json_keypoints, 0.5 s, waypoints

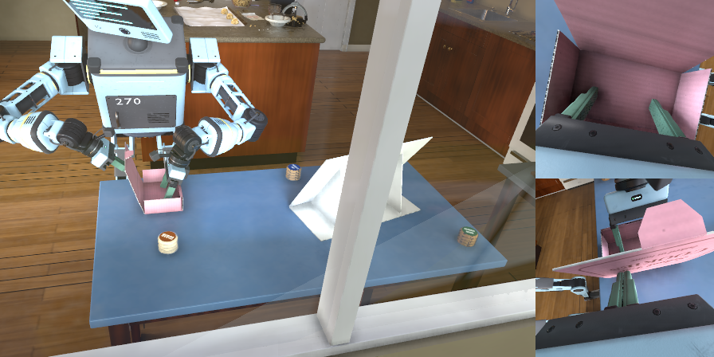R 493 -52 84, 0 74 -67, 100 0 1, 0. L 540 59 17, 0 -37 -93, -100 -1 0, 90. Base. Camera 1820 25 882, -81 24 -53, 24 97 8
{"right": {"points": [492.3, -141.3, 164.0, 482.7, -52.3, 83.4, 502.7, -52.2, 83.6]}, "left": {"points": [539.8, 102.8, 128.1, 485.3, 58.1, 16.5, 595.3, 59.0, 16.6]}, "base": [0.0, 0.0, 0.000]}

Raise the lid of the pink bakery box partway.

{"right": {"points": [487.0, -178.7, 186.9, 474.2, -92.3, 103.7, 499.2, -92.2, 103.7]}, "left": {"points": [539.9, 102.0, 123.4, 485.3, 57.2, 11.8, 595.4, 58.2, 11.9]}, "base": [0.0, -0.1, 0.000]}
